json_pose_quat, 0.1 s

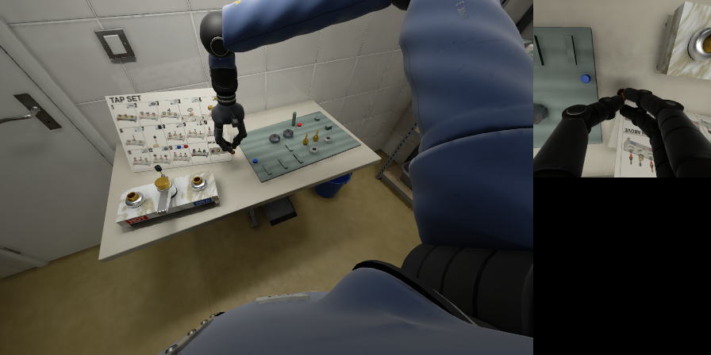R 710 -50 118, -2 6 -100, -9 99 7, 0, tips 0 -8 176, 15 11 178, -15 7 176. Base. Camera 131 -26 590, 62 -18 -77, -28 -96 0
{"arm": {"position": [0.710, -0.050, 0.118], "rotation": [0.006, 0.046, -0.998, -0.033], "gripper": 0.000, "thumb": [0.000, -0.008, 0.176], "index": [0.015, 0.011, 0.178], "middle": [-0.015, 0.007, 0.176]}, "base": [0.000, 0.000, 0.000]}

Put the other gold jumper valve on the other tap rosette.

{"arm": {"position": [0.677, 0.003, 0.130], "rotation": [0.011, 0.037, -0.999, -0.035], "thumb": [0.000, -0.003, 0.173], "index": [0.015, 0.005, 0.176], "middle": [-0.015, 0.005, 0.176]}}
